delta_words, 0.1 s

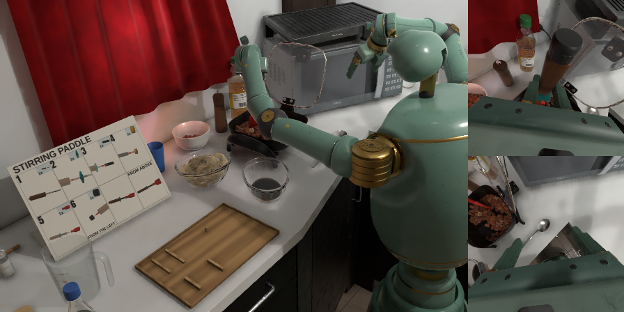R 405 607 1545, -21 87 45, 91 1 41, 98. L 24 612 1627, 9 57 81, 99 -1 -10, 26. Base. Camera 1801, -4 51 86, 100 8 0

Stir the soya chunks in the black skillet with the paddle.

R right 0 L left 16 near 18 ccw 4 close 26 B500500500
